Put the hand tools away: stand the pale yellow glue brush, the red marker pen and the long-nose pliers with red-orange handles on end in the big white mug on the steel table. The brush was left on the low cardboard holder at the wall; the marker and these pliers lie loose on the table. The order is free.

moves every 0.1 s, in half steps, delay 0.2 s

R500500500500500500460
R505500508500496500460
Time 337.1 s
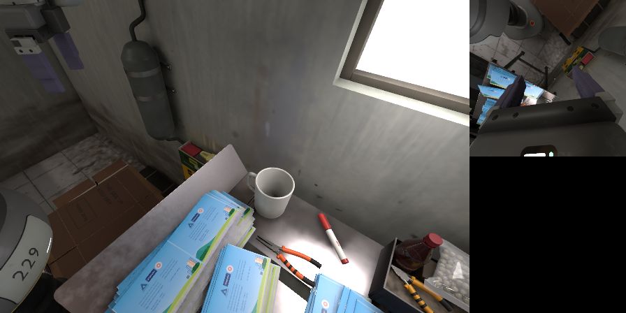C545 R418549358500600500487500599094e381445297

R511500521500488500460
R525502541500476498460
R534504560498466498473
R543504573498460498500
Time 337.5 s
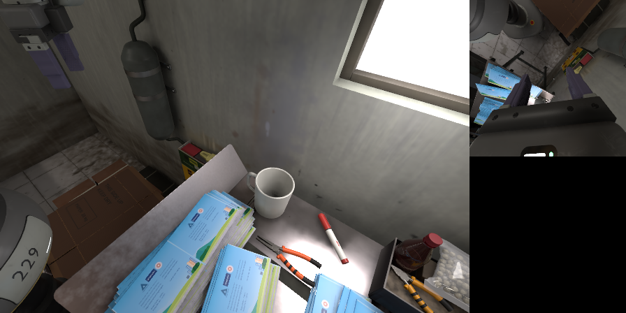C545 R420549360500600500483500599060e382445298

R545504581498456498500
R547504583500454498500
R547506581500454498500
R547506583500454498500
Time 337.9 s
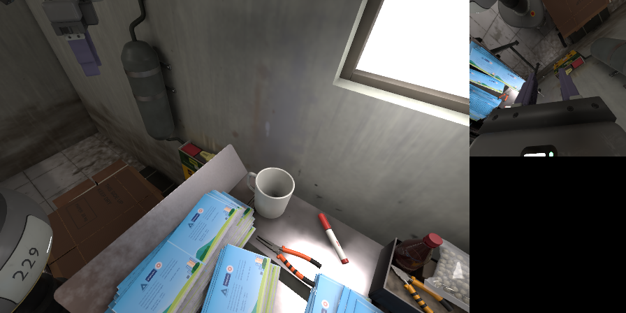C545 R427550372501600498460502592043e390448307

R549506583500454498500
R547506583500454498500
R547506579500454498500
R545510575500454498500
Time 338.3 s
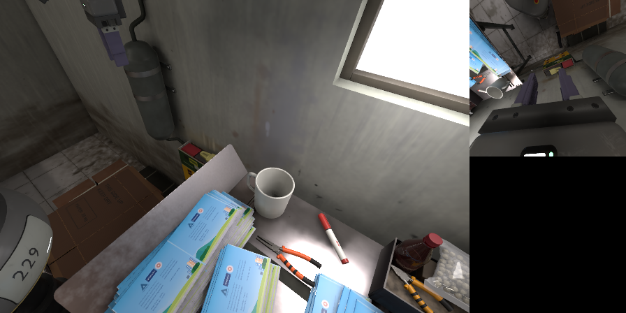C545 R436551387502600498436503577043e399454318

R545514573500454498500
R543518571502454498500
R542522567502454498500
R540528562500454496500
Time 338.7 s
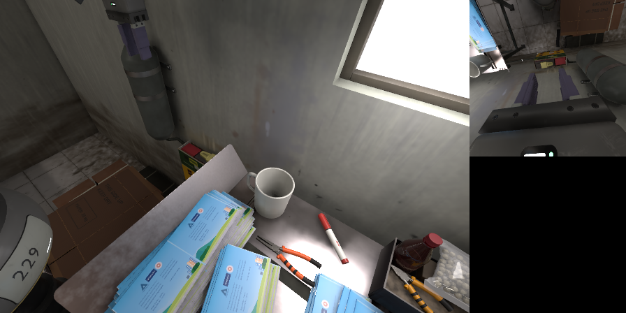C545 R444553400504600497417504556043e408463328

R538532556500454496500
R535538552500454496500
R533544548500454498500
R531550542500452498500
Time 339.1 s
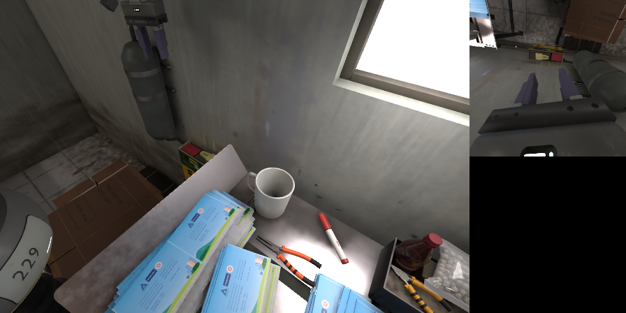C545 R451558411506600498405506531043e414472337

R529556538500452498500
R526560530500454498500
R524566525500454498500
R521574519500454498500
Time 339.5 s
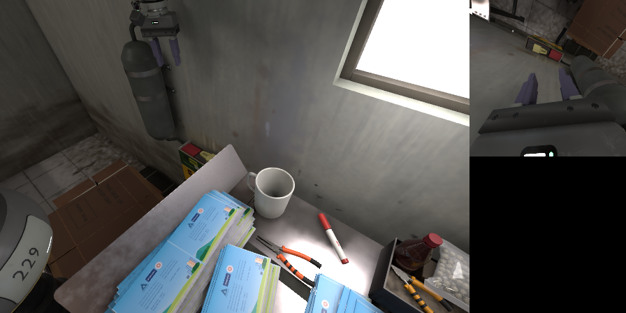C545 R456567418507600499400507502043e420483343

R521582513500454498500
R518586507500454498500
R516590503500454498500
R514592501500454498500
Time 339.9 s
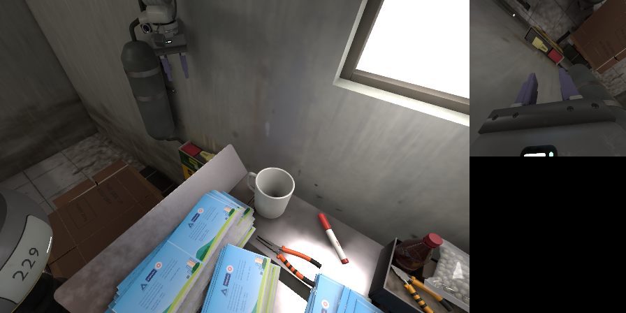C545 R460580421508600500404508474043e424492347

R514592501498454498500
R514592503498456498500
R516590505500456496500
R517586509500456498500
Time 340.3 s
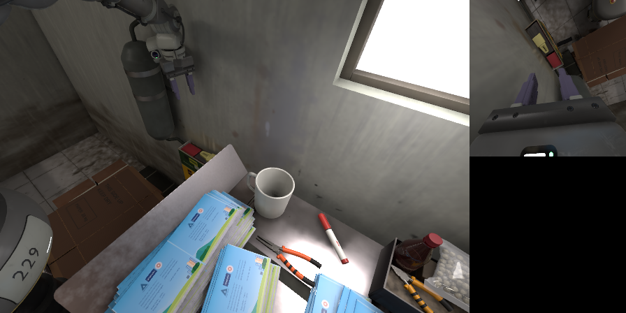C545 R463596422508600502415508448043e429501349

R521578515500454498500
R519564519500460498500
R517548519500468498500
R511526515500480498500
